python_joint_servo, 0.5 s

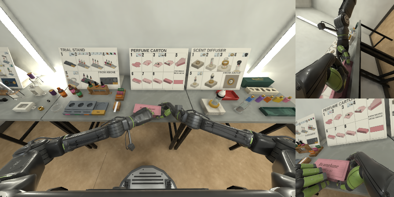R joints 41 53 -71 118 14 -31 113, 457 -68 25, 11 78 -61, 99 -13 1, 42, tips 16 10 124, 15 89 126, 7 45 63, -10 43 56, -22 42 51. L joints 36 41 -71 122 5 -29 17, 417 -16 26, 58 -30 -76, -19 86 -48, 0, tips 21 -44 80, 18 -46 124, 6 -43 75, -10 -40 66, -22 -39 60. Torso joints 330. Base. Camera 100 -1 537, 68 0 -74, 0 -100 0
right.servo_j([0.712, 0.930, -1.241, 2.055, 0.248, -0.549, 1.967])
right.gripper.move(0.042)
right.move_thumb(0.016, 0.010, 0.124)
right.move_index(0.015, 0.089, 0.126)
right.move_middle(0.007, 0.045, 0.063)
right.move_ring(-0.010, 0.043, 0.056)
right.move_little(-0.022, 0.042, 0.051)
left.servo_j([0.633, 0.714, -1.243, 2.122, 0.092, -0.509, 0.295])
left.gripper.move(0.000)
left.move_thumb(0.021, -0.044, 0.080)
left.move_index(0.018, -0.046, 0.124)
left.move_middle(0.006, -0.043, 0.075)
left.move_ring(-0.010, -0.040, 0.066)
left.move_little(-0.022, -0.039, 0.060)
torso.move(0.330)
base.move(0.000, 0.000, 0.000)

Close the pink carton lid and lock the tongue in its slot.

right.servo_j([0.700, 0.931, -1.239, 2.063, 0.238, -0.554, 1.969])
right.gripper.move(0.026)
right.move_thumb(0.014, 0.017, 0.123)
right.move_index(0.016, 0.076, 0.126)
right.move_little(-0.021, 0.041, 0.051)
left.servo_j([0.651, 0.710, -1.246, 2.104, 0.108, -0.502, 0.291])
left.move_index(0.017, -0.048, 0.125)
